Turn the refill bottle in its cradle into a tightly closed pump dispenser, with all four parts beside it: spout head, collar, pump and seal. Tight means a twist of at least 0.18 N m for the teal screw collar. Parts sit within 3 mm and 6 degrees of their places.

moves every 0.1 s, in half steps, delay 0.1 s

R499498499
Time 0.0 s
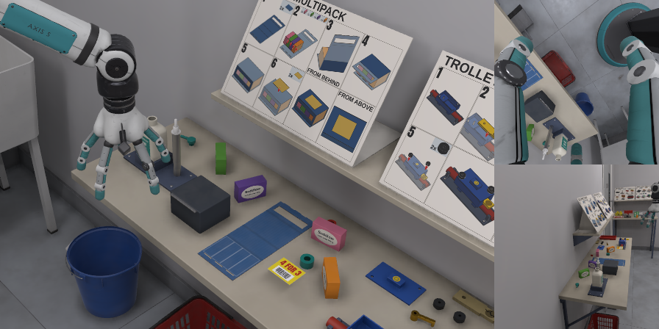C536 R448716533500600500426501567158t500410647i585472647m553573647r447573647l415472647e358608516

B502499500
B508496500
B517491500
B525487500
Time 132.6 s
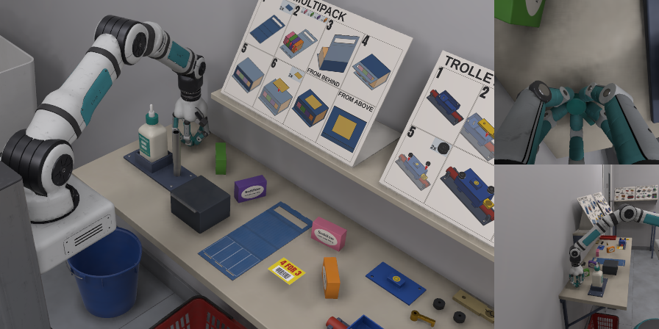C536 R471804690501600500413501548022t500481646i517494646m511515647r489515646l481494646e436683612

Ri483506490
hold
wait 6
R500492497
R500484497
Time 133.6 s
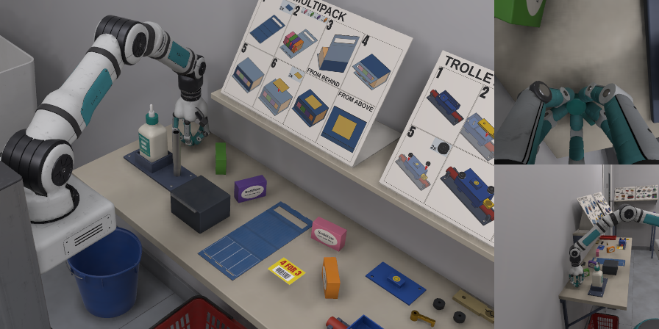C536 R471804690501600500413501548021t500481646i517494646m511514646r489515646l482494646e436684612

R500476497
R500468497
R499456496500496500500
R497446494500490500500
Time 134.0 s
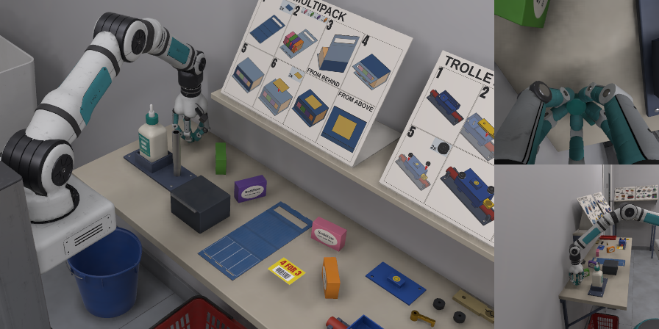C536 R471799690501600500413501548021t500481646i517494646m511514646r489515646l482494646e435681611

R496432490499482501500
R495420488499478501500
R492416488500476500500
R488420487500474500500
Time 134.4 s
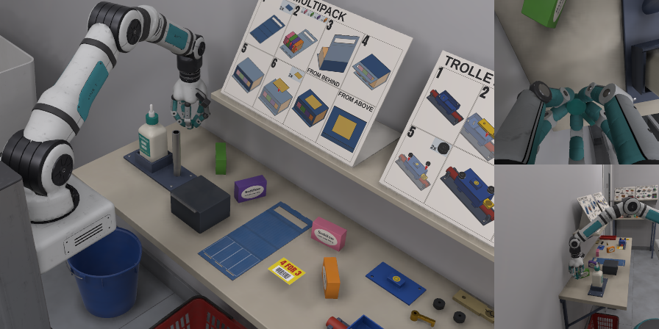C536 R470785689501600500407501538021t500481646i517494646m511514646r489515646l482494646e434672607

R485422484499472501500
R484424482499470501500
R482430481500468500500
R484434479500468500500
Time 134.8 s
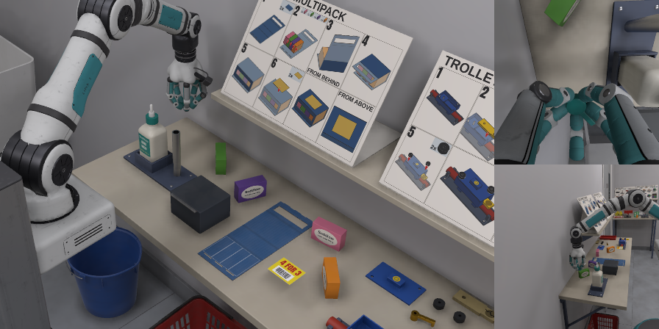C536 R467768686500600500402500517021t500481646i517494646m511514646r489515646l482494646e430662601

R483438478500466500500
R483440478500466500500
R480442475499466501500
R479448474499466501500t500512494i483505490m488486490r510486491
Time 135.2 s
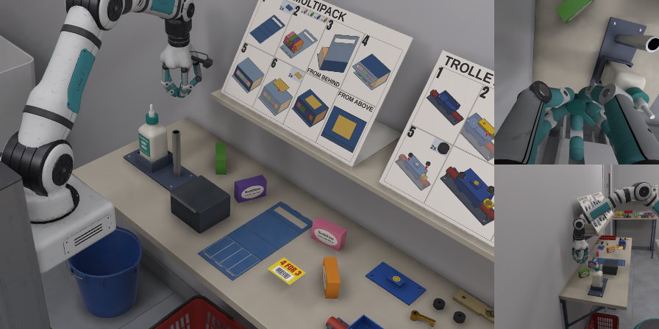C536 R463755682501600501400501492021t500481646i517494646m511514646r489515646l482494646e426653595

R476458471500466500500
R473466468500466500500
R470472465500466500500
R469478463500466500500
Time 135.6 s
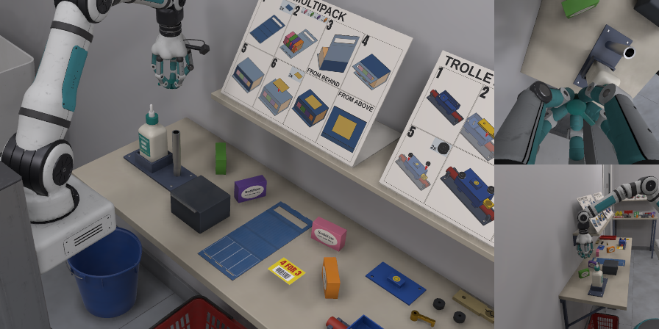C536 R458746677501600501406501466021t500482646i517494646m511514646r489515646l482494646e422646587

R469482463499468501500
R470488465499470501500
R470494467500472500500
R472498469500476500500
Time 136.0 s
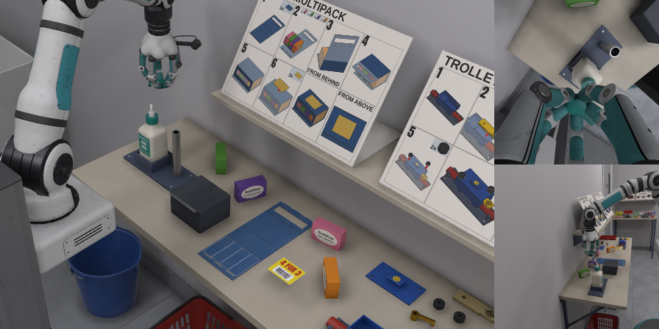C536 R451742670500600500417500444021t500482646i517494646m511514646r489515646l482494646e418640580

R479500474499484501500
R484500479499488501500
R491500487
hold
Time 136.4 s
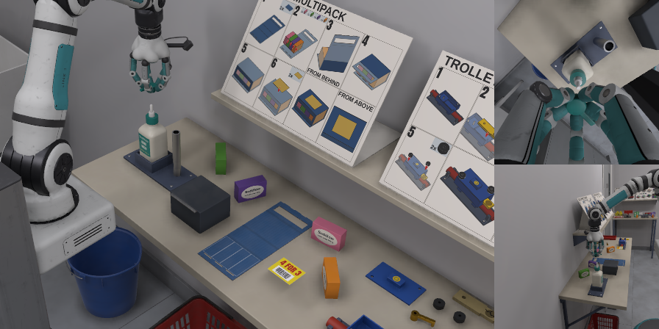C536 R446742664500600500426500433021t500482646i517494646m511514646r489515646l482494646e416638576

hold
hold
R500506497
R499514496
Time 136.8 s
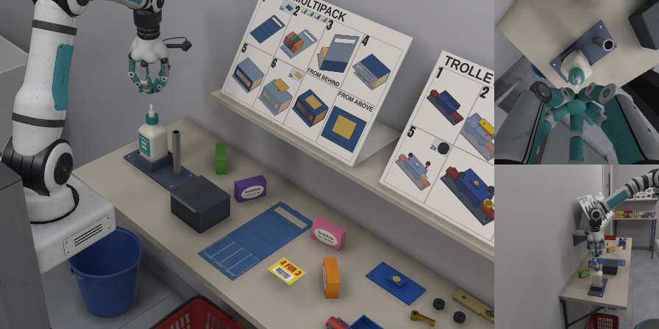C536 R445743664500600500426500432021t500482646i517494646m511514646r489515646l482494646e415638576

R499524496
R499530496
R500528494
R499520496503500500500
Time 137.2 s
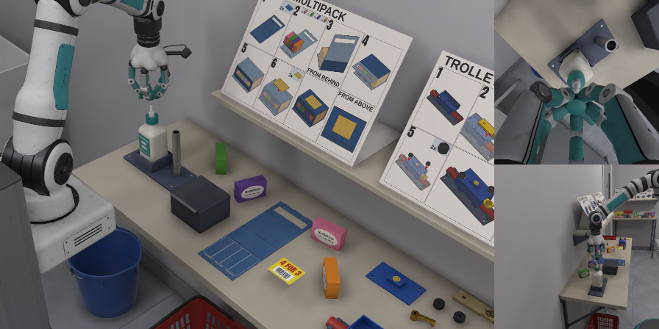C536 R445749664500600500426500433021t500482646i517494646m511514646r489515646l482494646e416639578

R500510497
hold
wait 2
R500500494
R499504493
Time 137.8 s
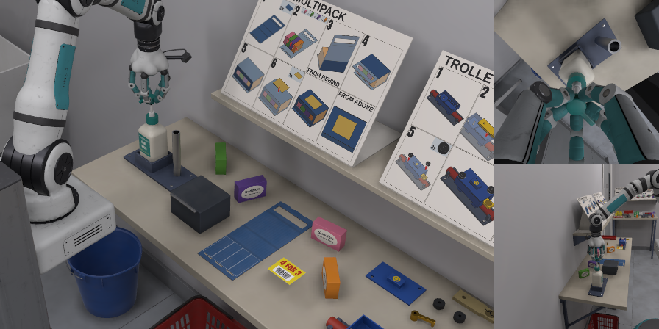C536 R445751664500600501426500433021t500482646i517494646m511514646r489515646l482494646e416639578

R499506496
R500506497
R500506497
R500506497
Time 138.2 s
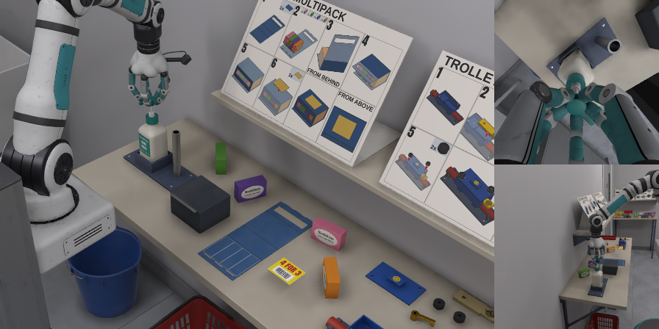C536 R445752664500600501426500432021t500482646i517494646m511514646r489515646l482494646e416639579

hold
hold
Rt500512493m488487490r509486491
hold
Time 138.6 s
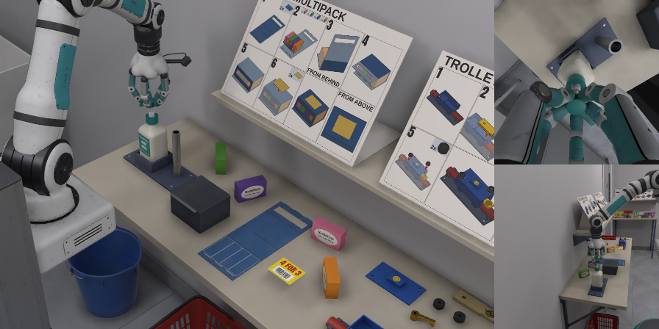C536 R445753664500600501426500433021t500482646i517494646m511514646r489515646l482494646e417639579

Rt500515491i480506487m486484487r511483488l521507487
R500500497t500519488i474507482m483478482r515478483l527509482
R500504497i473508482m483477481r516477482l528509481
R500506497t500519488
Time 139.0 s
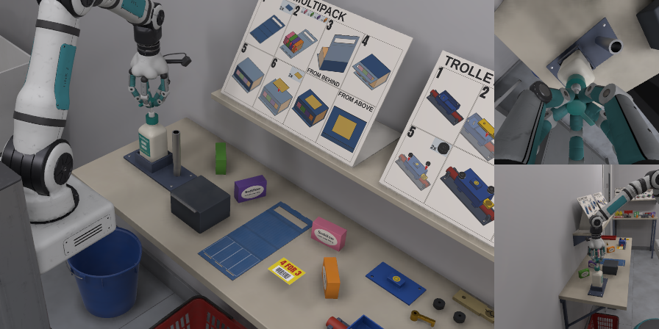C536 R445754664500600501426500433020t500482645i516495646m510514646r489515646l482494646e417639579

R500506497m482478481
R499504496l528510481
R499504496
hold
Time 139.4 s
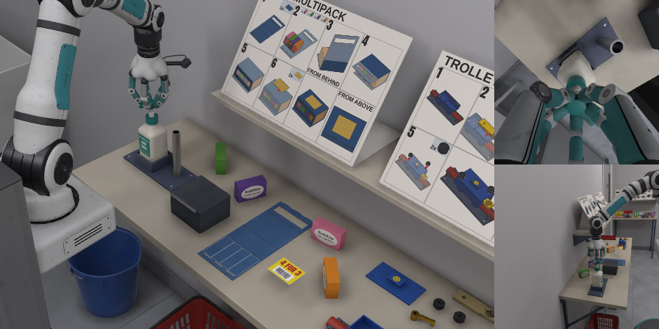C536 R445755664500600501426500433020t500482645i516495646m510514646r489515646l482494646e417640580

hold
R500506497
R502510496
R500512494
hold
R499512496
hold
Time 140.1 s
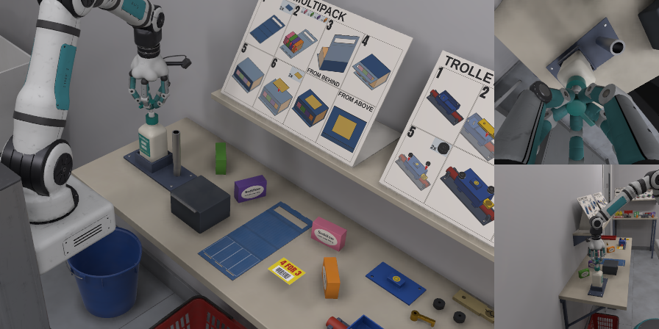C536 R445755664500600501426501433020t500483645i516495646m510514646r489515646l482494646e417640580

hold
R499516496t499520487i472507480m482476479r518476480l529510479
R499518496r518475480l530511478
R499520496i471509479m482474478r519475479l530510479
R499522496
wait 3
R500516494
R500510494
R499504496
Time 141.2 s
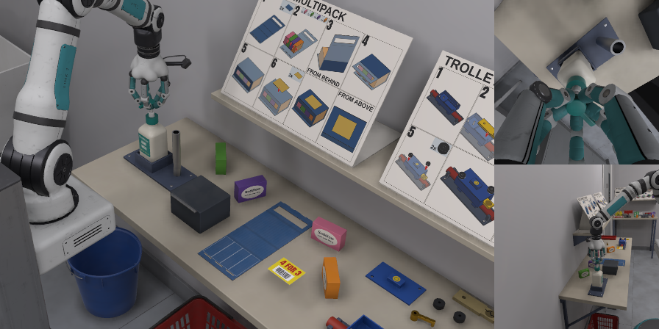C536 R445755664500600501426501433020t500483645i516495646m511514646r489515646l482494646e417640580

R499500496
R500496494
R500494494
hold
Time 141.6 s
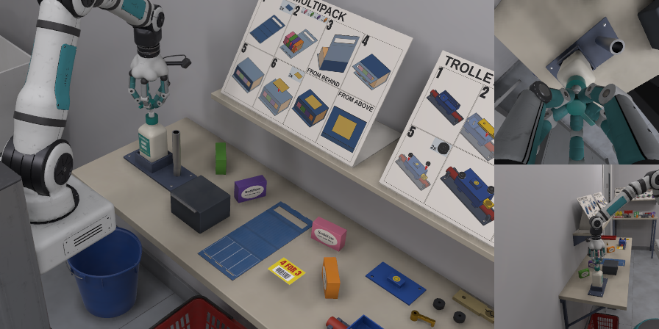C536 R445755664500600501426500433020t500483645i516495646m511514646r489515646l482494646e417640580

hold
R500496497
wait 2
R500494497
R500492497
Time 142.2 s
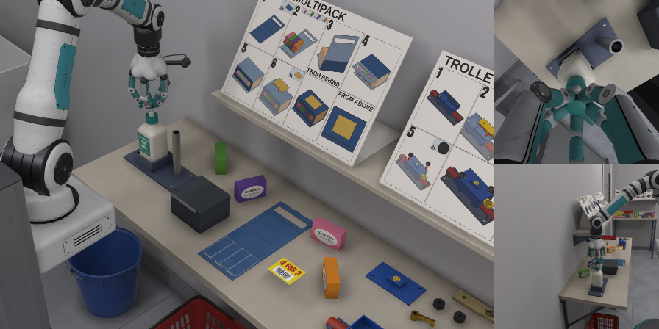C536 R445754664500600501426500433020t500483645i516495646m511514646r489515646l482494646e417640579

hold
hold
hold
R500502497
R500504494
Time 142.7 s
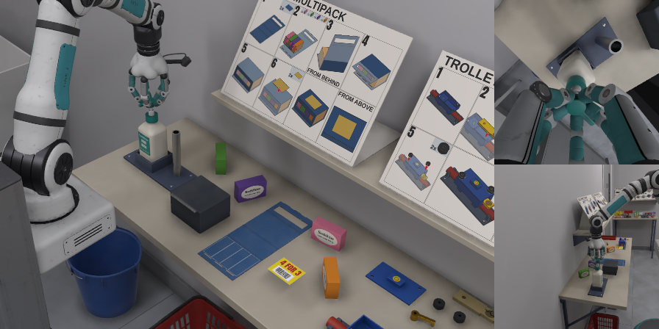C536 R445754664500600501426500433020t500483645i516495646m511514646r489515646l482494646e417639579

R500504494
R500502497
R500502497
hold
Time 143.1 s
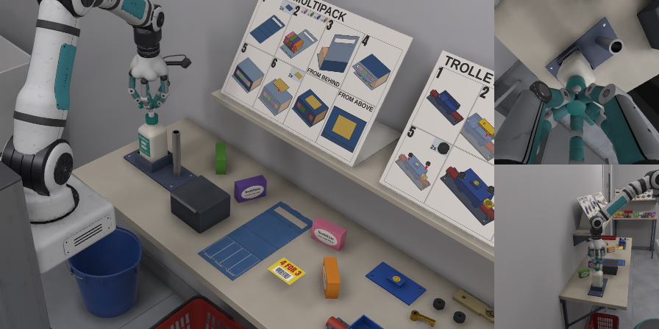C536 R445755663500600501426500433020t500483645i516495646m511514646r489515646l482494646e417640580

R500498497
hold
Rt500515491i477508485m485481485r514480485l523507485
Rt500505498i492503496m494493496r505493496l509503496
Rt500499500i500499500m501500500r500501500l500500501
Rl499500500
Rt500500499i500500499m500500499r500500499
Rt500500499i500500499m500500499r500500499l500500499
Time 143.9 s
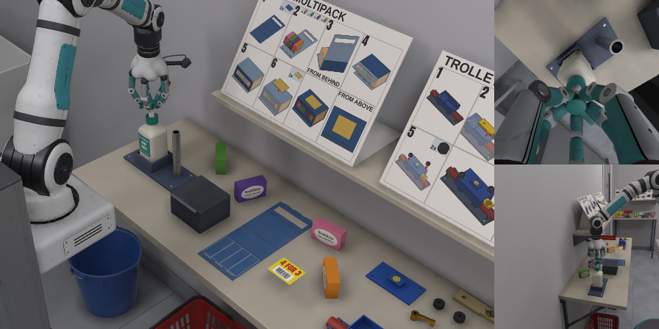C536 R445755664500600501426500433024t500480646i518494647m512515647r488517646l480494647e417640580

Rt500498499i502500499m501502499r498502499l498499499
Rt500493500i508498500m505507500r496506500l493498500
Rt500488501i513496500m507511500r493509501l488496500
Rt500487502i513495501m507511501r493510501l488496501
Rt500488501i512496501m507510501r493509501l489497501
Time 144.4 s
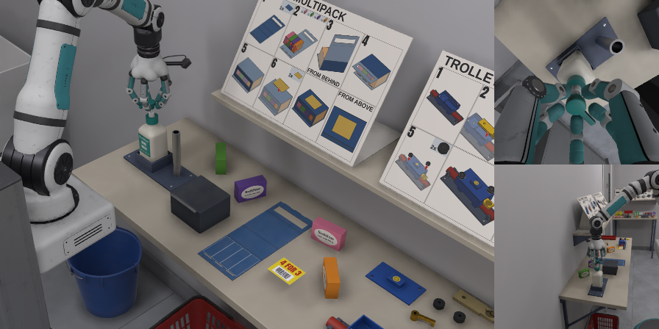C536 R445755664500600501426500433038t500473646i525492646m516521646r484522646l474492646e417640580

Rt500489500i511496500m506509500r493509500l490497500
Rt500489500i511497500m507509500r493509500l490497500
Rt500489500i511496500m507510500r493509500l489496500
Rt500489500i511496500m507510500r493510500l489496500
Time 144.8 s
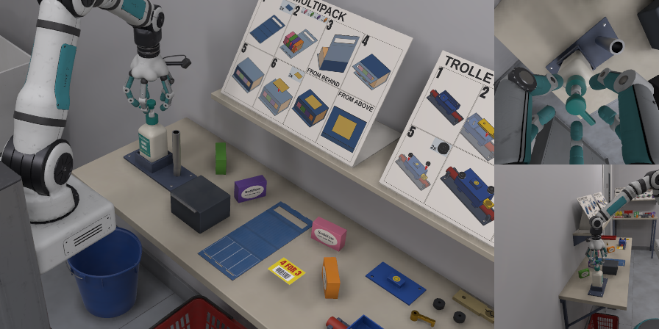C536 R445755663500600501426500433067t500458646i539487646m524533647r476533647l461488647e417640580

Rt500489500i511496500m507510500r493510500l489496500
Rt500489500i511497500m507509500r493510500l489496500
Rt500489500i511497500m507509500r493509500l489496500
Rt500489500i511497500m507509500r493509500l489497500
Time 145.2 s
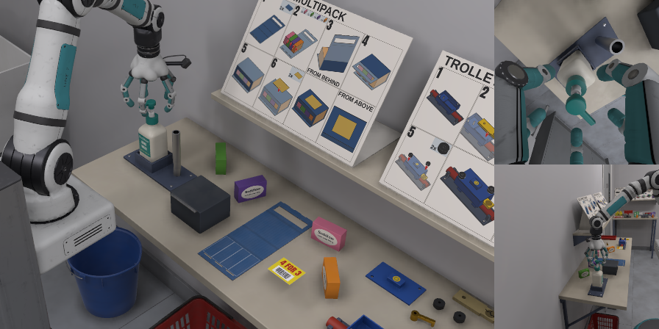C536 R445755664500600501426500433095t500444647i552483647m533545647r468545647l448483647e417640580

Rt500489500i511496500m507510500r493509500l489497500
Rt500489500i511496500m507510500r493509500l489497500
Rt500489500i511496500m506509500r494509500l489496500
Rt500489500i511496500m506509500r494509500l489496500
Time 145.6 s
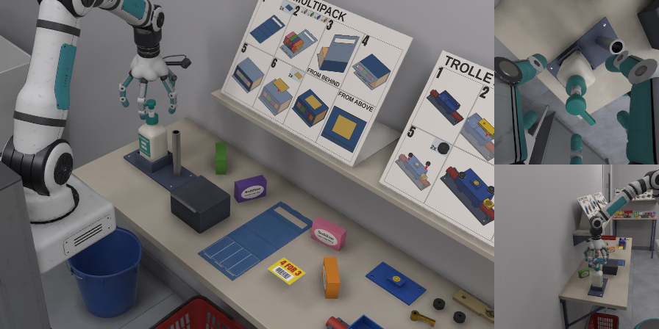C536 R445755664500600501426500433124t500429647i566479647m541556647r459556647l435479647e417640580

Rt500490500i511497500m506509500r494509500l489496500
Rt500489500i511497500m507509500r493509500l489497500
Ri509497499m506508499r494508499l490497499
Rt500495500i505498500
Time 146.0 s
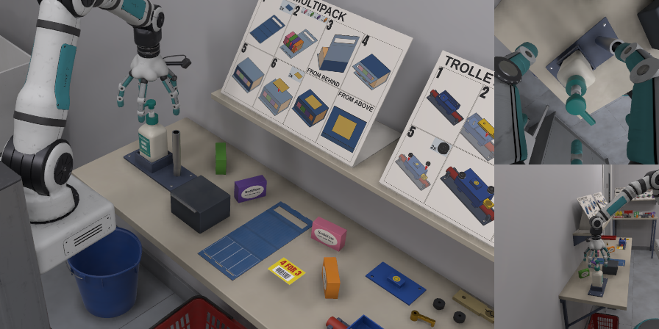C536 R445755664500600501426500433153t500415647i580474647m549568647r451568647l420474647e417640580

hold
Rr499501500
hold
hold
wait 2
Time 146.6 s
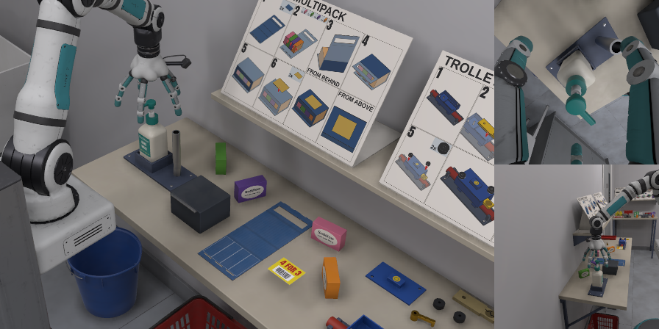C536 R445755664500600501426500433158t500410647i585472647m553572646r447573646l414472646e417640580

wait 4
R500492497
R500482497
R502470496
R502464496
R500460497
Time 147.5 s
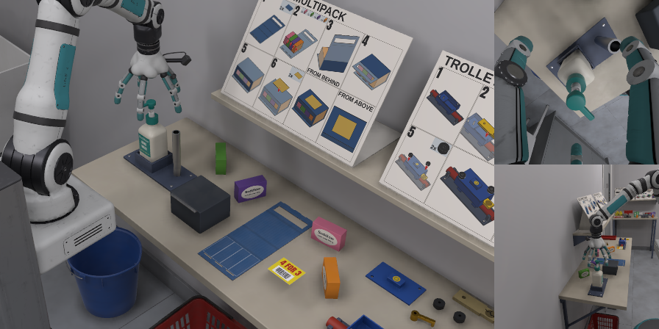C536 R445752663500600501426500433158t500410647i585472647m553572646r447573646l414472646e416639578

R500460497
R502456496
R503450494
R502446490
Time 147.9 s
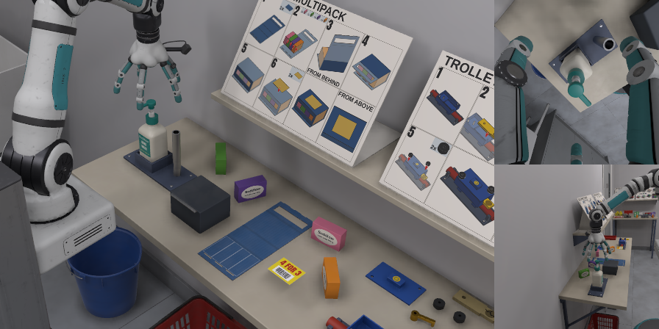C536 R445743663500600501426501433158t500410647i585472647m553572646r447573646l414472646e415637575

R502442487
R504442483
R504442478
R506446471
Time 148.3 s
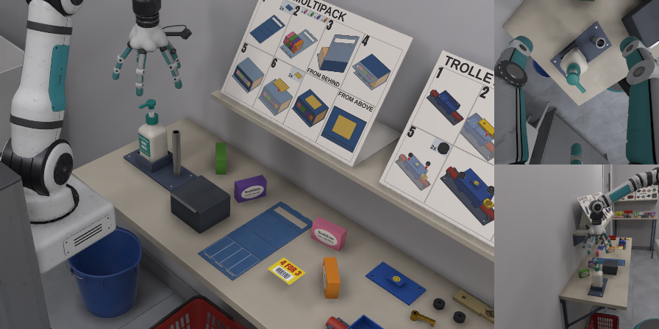C536 R446731661500600501426501433158t500410647i585472647m553572646r447573646l414472646e414634570

R509452468
R510462469
R507474475
R503486486
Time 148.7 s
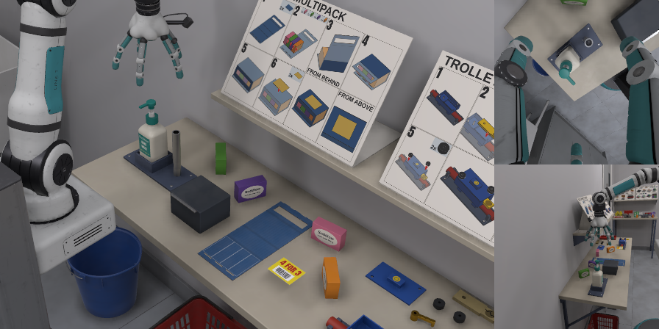C536 R447721655500600501426501433158t500410647i585472647m553572646r447573646l414472646e412632563

hold
hold
hold
hold
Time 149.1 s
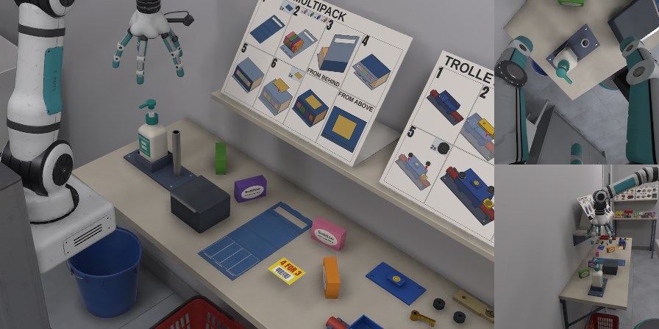C536 R448720654500600501426500433158t500410647i585472647m553572646r447573646l414472646e412631561

hold
hold
hold
hold
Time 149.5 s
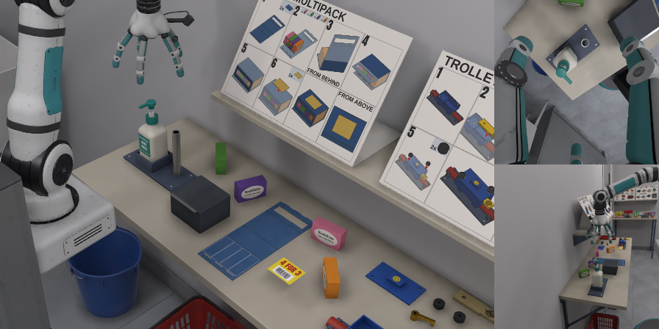C536 R448720654500600501426500433158t500410647i585472647m553572646r447573646l414472646e412631561

hold
hold
hold
hold
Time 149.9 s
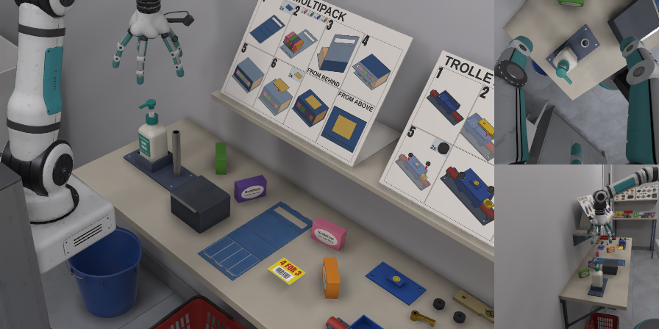C536 R448720654500600501426500433158t500410647i585472647m553572646r447573646l414472646e412631561

done
